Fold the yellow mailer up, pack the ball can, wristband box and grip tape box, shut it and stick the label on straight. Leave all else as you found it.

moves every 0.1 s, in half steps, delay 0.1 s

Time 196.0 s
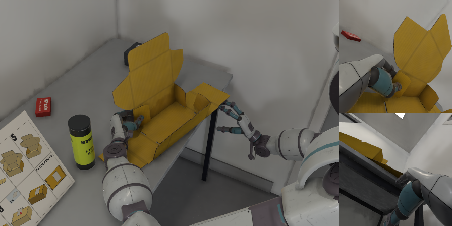C541 R572781572411508546493400503119t521486652i530628654m506630655e687735493 L477742522563526573573513432000t530452652i534431653m505437655e502714361

R498462510499492502500 Lt495469486i494513494
R499462508502492501500
R498458506501494503500 Lt495473488m501509496
R499460504501494503500 Lt495476489i497517492m502508496
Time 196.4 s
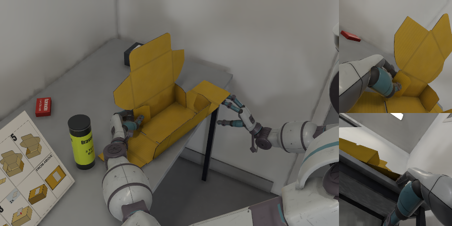C541 R571772574409507541494400503119t521486652i530628654m506630655e691731497 L477742522563526573572513432000t529451652i532429654m504436656e502714361

R497460503501494503500 Lt494481492i497516493m502507496
R497460501500492500500 Lt495477490i498519492m502508496
R496462499499490497500 Lt496473488i498521491m501511494
R494458498501488498500 Lt497471487i498522490m501512494
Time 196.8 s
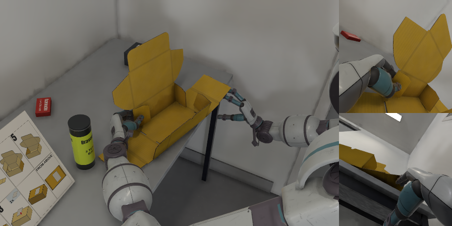C541 R571764574407506536494400503119t521486652i530628654m506630655e695727500 L477742522563526573573513432000t528452652i531429653m506436656e502714361

R492460497499488497500 Li498522490
R491462497499488496500i500503499 Lt497472487i500524489m502511494
R489460494498488495500 Li501525488m501508495
R490458492498488493500i500504499 Li499523489m501508495
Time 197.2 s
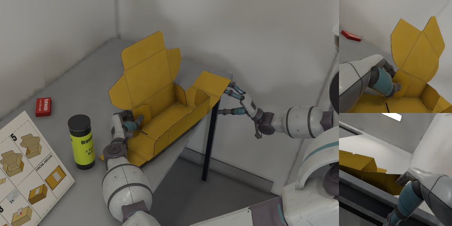C541 R569755573404509528491400503119t521486652i530628654m506630655e700721505 L477742522563526573573513432000t529451652i531429653m506438655e502714361

R490460492499488491500
R491470495500490494500i500503499 Li495519491m501508496
Lt493470486i492513494m501510495
Li493515494
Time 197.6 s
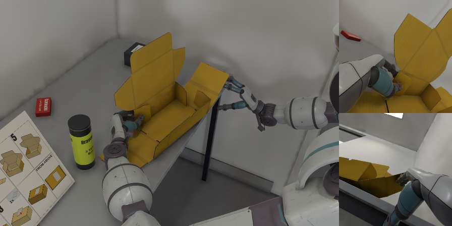C541 R567749571403515521486401503119t521486652i530630653m506630655e704713510 L477742522563526573572513432000t530452652i533430653m505437655e502714361

Ri501501500 Li498522490m501509496
Lt495473488i498525489m502508496
hold
Lt495472487i496521490
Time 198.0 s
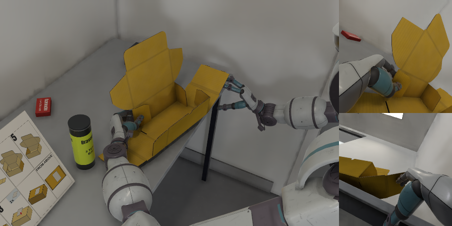C541 R567749571403514520486401503119t521486652i530630654m506630655e704713511 L477742522563526573573513432000t530452652i533429654m505437655e502714361

R500498500 Lm501509495
hold
Li498523490m501510495
hold
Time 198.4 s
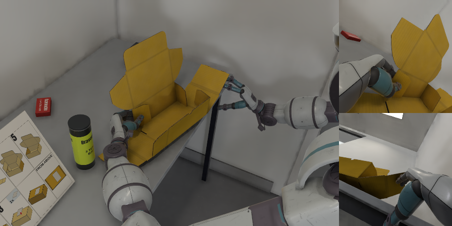C541 R567748571403514520486401503119t521486652i530629654m506630655e704713511 L477742522563526573572513432000t529451652i530429653m506437655e502714361

Li499524489
Li501526487
hold
Lt495472487i498522489
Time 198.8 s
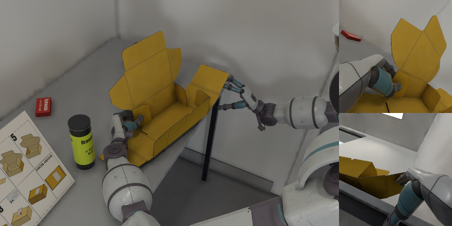C541 R567748571403514520486401503119t521486652i530629654m506630655e704713511 L477742522563526573573513432000t529452652i531429653m506438655e502714361

hold
hold
Li496520491
hold
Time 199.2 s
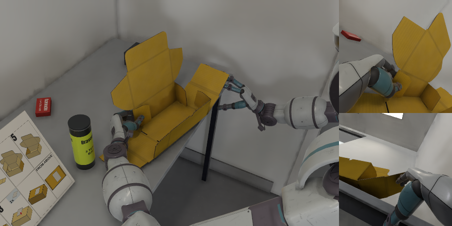C541 R567748571403514520486401503119t521486652i530629654m506630655e704713511 L477742522563526573573513432000t530452652i534430653m506438655e502714361

Ri500503499
Li499523489
hold
hold
